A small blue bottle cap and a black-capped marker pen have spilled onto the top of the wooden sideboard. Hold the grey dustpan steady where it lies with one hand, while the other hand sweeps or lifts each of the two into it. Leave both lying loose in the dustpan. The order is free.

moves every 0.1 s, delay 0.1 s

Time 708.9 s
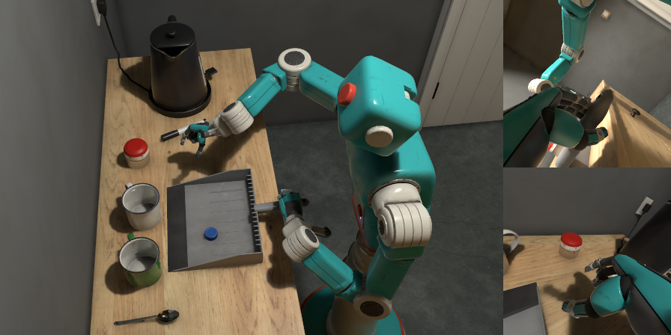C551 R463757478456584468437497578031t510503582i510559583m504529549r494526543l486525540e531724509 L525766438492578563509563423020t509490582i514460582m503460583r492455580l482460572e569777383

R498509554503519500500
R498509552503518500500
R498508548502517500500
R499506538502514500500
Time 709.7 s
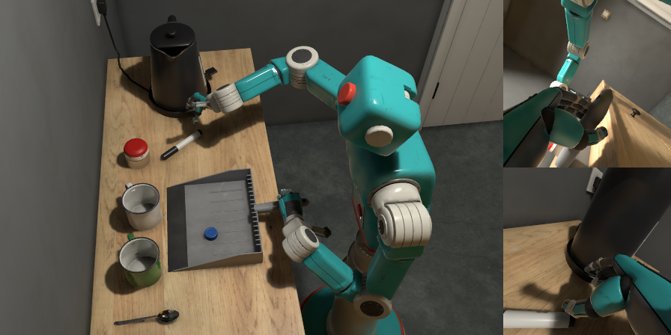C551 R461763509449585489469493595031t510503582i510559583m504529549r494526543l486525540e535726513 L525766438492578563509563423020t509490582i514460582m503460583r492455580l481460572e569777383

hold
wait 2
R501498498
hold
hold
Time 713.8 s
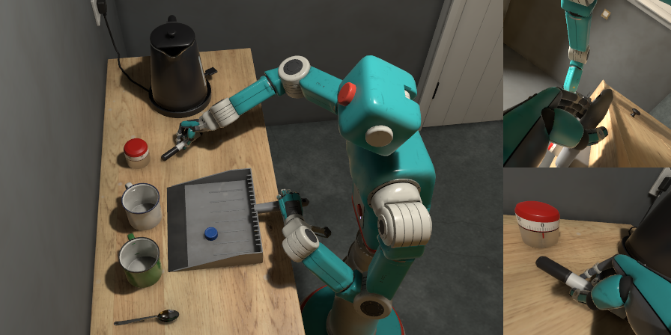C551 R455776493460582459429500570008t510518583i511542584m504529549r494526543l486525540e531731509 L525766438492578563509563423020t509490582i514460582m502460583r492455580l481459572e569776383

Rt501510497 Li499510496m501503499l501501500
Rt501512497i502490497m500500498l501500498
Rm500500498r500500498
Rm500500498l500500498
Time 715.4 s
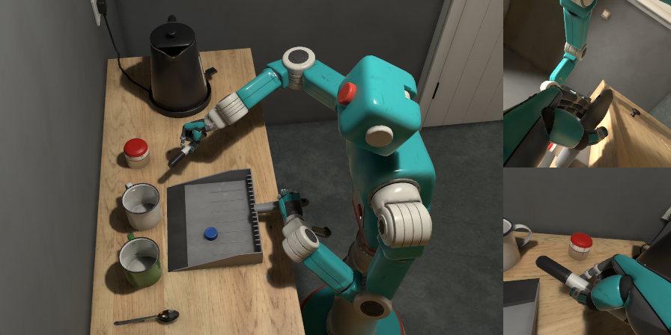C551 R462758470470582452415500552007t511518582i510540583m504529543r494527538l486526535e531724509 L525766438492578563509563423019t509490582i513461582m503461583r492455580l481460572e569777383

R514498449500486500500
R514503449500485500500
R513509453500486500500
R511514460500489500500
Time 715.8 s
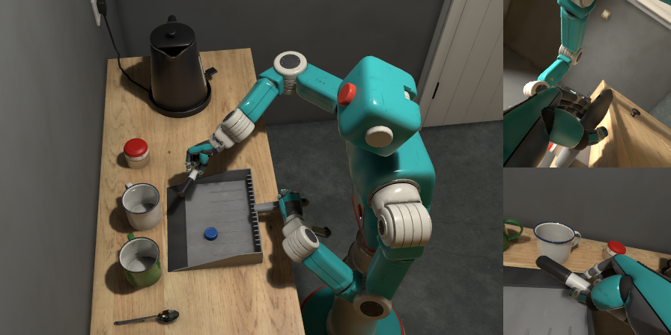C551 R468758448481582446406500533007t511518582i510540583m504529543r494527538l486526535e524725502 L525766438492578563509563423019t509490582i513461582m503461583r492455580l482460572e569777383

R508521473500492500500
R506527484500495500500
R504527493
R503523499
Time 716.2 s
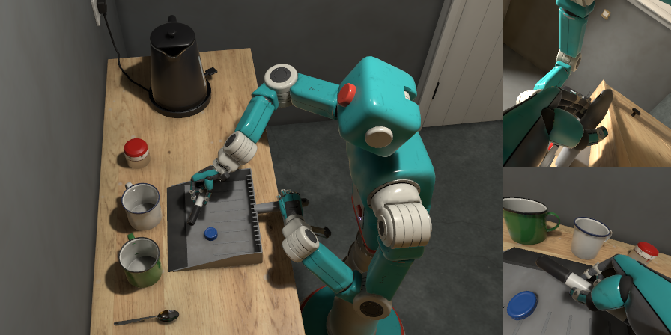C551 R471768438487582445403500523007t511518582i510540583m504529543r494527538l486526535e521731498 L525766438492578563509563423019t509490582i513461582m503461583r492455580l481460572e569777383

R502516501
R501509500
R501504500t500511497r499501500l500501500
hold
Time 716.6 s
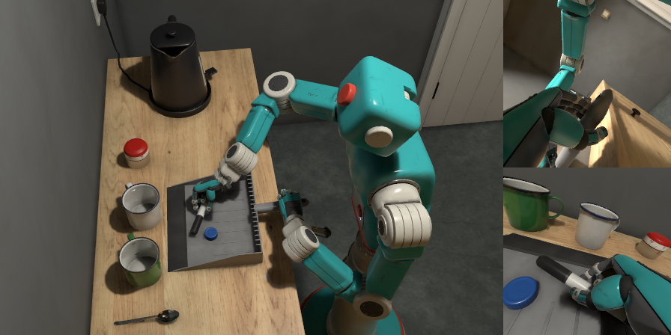C551 R471774438487582444403500523007t511518582i510540583m504529543r494527538l486526535e521734497 L525766438492578563509563423019t509490582i513461582m503461583r492455580l481460572e569777383

hold
Lt499484497i500509497
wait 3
R501499500
hold
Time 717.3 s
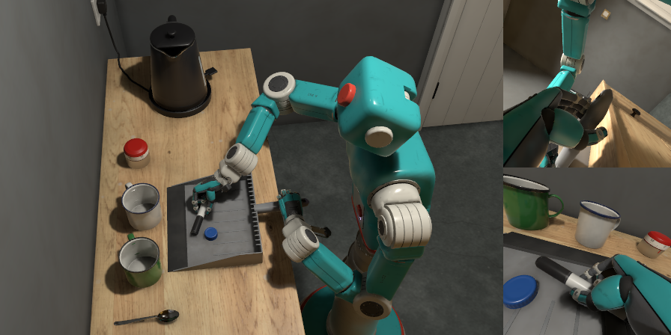C551 R471774438487582444403500523007t510518582i510540583m504529543r493528538l486527535e522734497 L525766438492577563509563423020t509490582i514460582m503460583r492455580l481459572e569777383

hold
Rt500508498i501492498
Rt500503499i500497499
Rt500499500i500501500
Rt500497500i500503500
Rt501495500i500505500
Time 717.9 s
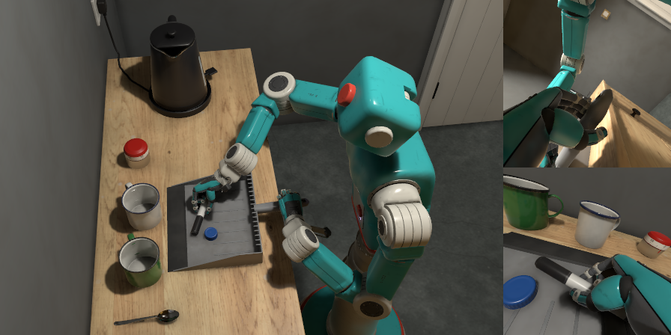C551 R471774438487582444403500523009t510517582i510542583m504529543r493528538l486527535e521734497 L525766438492577563509563423020t509490582i514460582m503460583r492455580l481459572e569777383

Rt500485500i500517499m500500501r500499502l500499502 Lt501485497
Rt500489500i500514499
Ri500509499m500500504
Rt500499500m500500504r500500501l500500501
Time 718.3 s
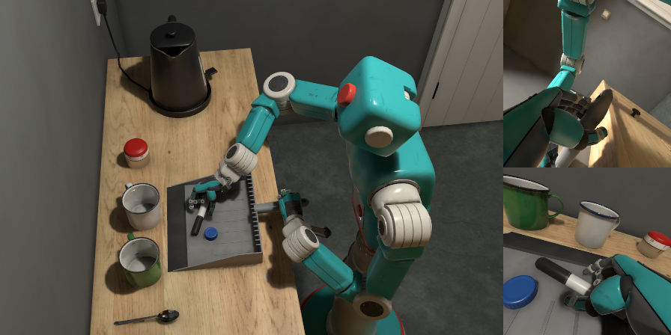C551 R471774438487582444403500523028t510505582i510556583m504529544r493527540l486526536e521734497 L525766438492577563509563423020t509490582i514460582m503460583r492455580l482459572e569777383

Rm500500504r500500501l500500501
Rr500500501
Rr500500501l500500501
R501498500r500500501
R502494502r500500501
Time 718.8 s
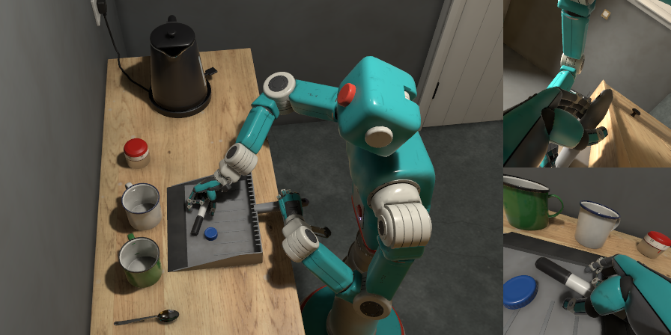C551 R471774438487582444403500523028t510505583i510557583m504529549r493527541l485526538e522733497 L525766438492577563509563423019t509490582i514460582m503460583r492455580l482459572e569777383

R503487503r500500501l501500501
R505479504r500500501
R508472504r500500501e503483508
R512469503r500500501
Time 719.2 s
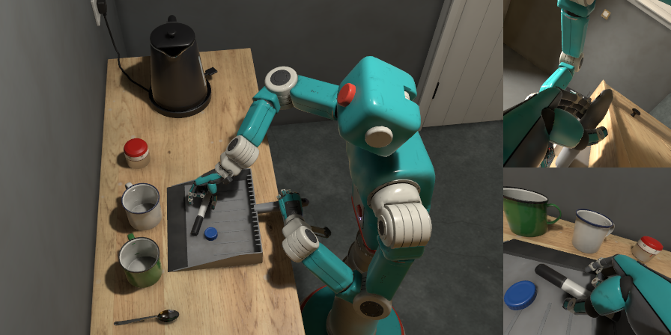C551 R473766440487582444403500523028t510505583i510557583m504529549r493527543l486526539e523729500 L525766438492577563509563423019t509490582i514460582m503460583r492455580l482459572e569777383

R515468501
R515473498
R513481498
R508490498
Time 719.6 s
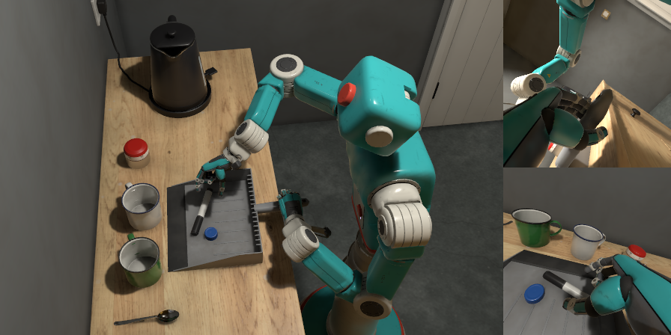C551 R478755440487582444403500523028t510505583i510557583m504529549r493527543l486526539e524723503 L525766438492577563509563423019t509490582i514460582m503460583r492455580l482459572e569777383

R503496499
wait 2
Lt500488498i500507497m500502499
Lt500496500i500502500m500501500l500501500
Lt500501500i500499500m500499500r500499500l500499500
Lt500503500i500497500m500497500r500496500l500497500
Lt500504500i500495500m500495500r500494500l500495500
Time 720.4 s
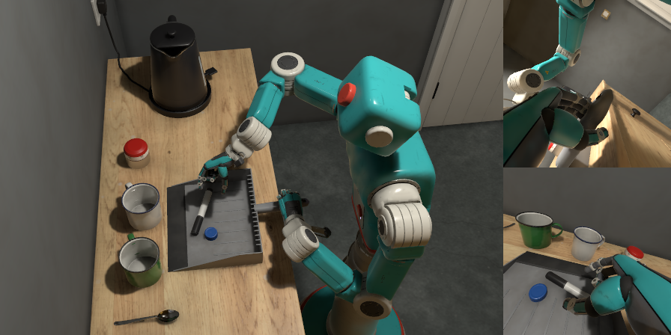C551 R478754440487582444403500523028t510505583i510557583m504529549r493527543l486526539e525723503 L525766438492578563509563423023t509492582i514459583m503460583r492454580l482459572e569777383

Lt500515499i500479499m500480499r500485501l499482500
Lt501517498i500478500m500481500r500485500l500479498
Lt501509499m500483499r500488500l499483497
Lt500499500l501492497
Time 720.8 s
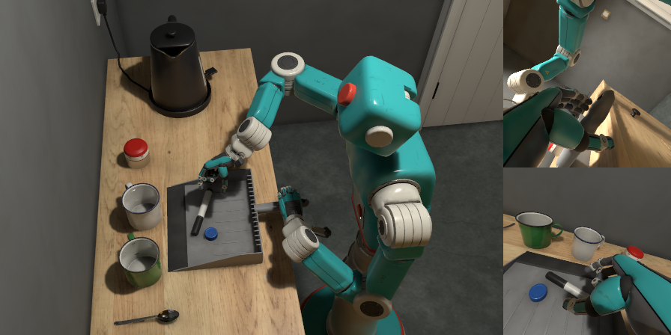C551 R478754440487582444403500523028t510505583i510557583m504529549r493527543l486526539e525723503 L525766438492577563509563423057t510507581i514438583m503441583r492439580l481439572e569777383

hold
Lr500499500
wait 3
L501499499
L502495496
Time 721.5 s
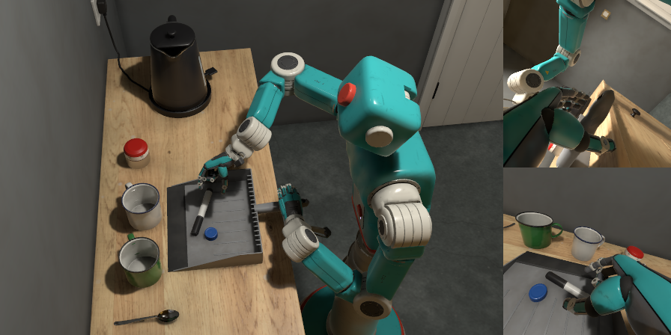C551 R478754440487582444403500523028t510505583i510557583m504529549r493527543l486526539e525723503 L525766438492578563509563423058t510503582i514435583m503436583r492435580l481435569e569777383

L503490492
L503484488
L502481486
L502482487
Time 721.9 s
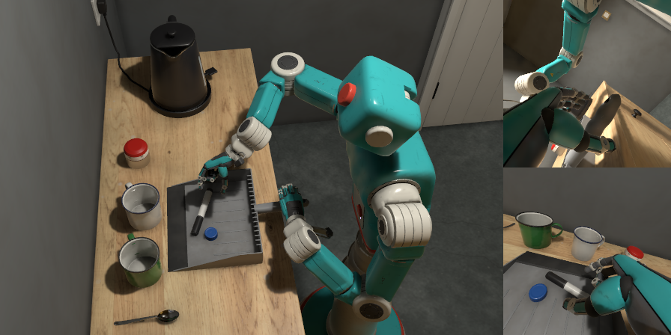C551 R478754440487582444403500523028t510505583i510557583m504529549r493527543l486526539e525723503 L526761434492578563509563423058t510503582i514435583m503436583r492435580l481435569e566776380

L502486490
L502492495
hold
hold
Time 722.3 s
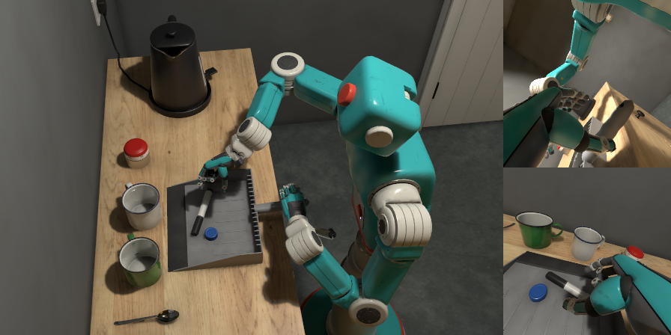C551 R478754440487582444403500523028t510505583i510557583m504529549r493527543l486526539e525723503 L526756431492578563509563423058t510503582i514435583m503436583r492435580l481435569e564775378

hold
hold
hold
hold
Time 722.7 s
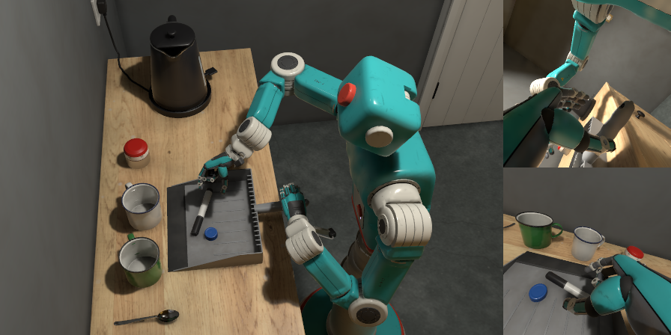C551 R478754440487582444403500523028t510505583i510557583m504529549r493527543l486526539e525723503 L526756431492578563509563423058t510503582i514435583m503436583r492435580l481435569e564775378

L501499499
hold
hold
hold
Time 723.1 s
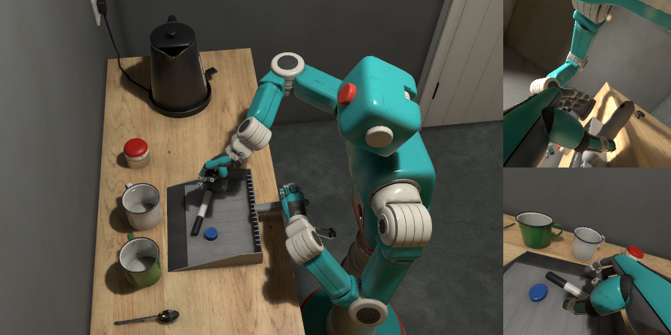C551 R478754440487582444403500523028t510505583i510557583m504529549r493527543l486526539e525723503 L526756431492577563509563423058t510503582i514435583m503436583r492435580l481435569e564775378

done
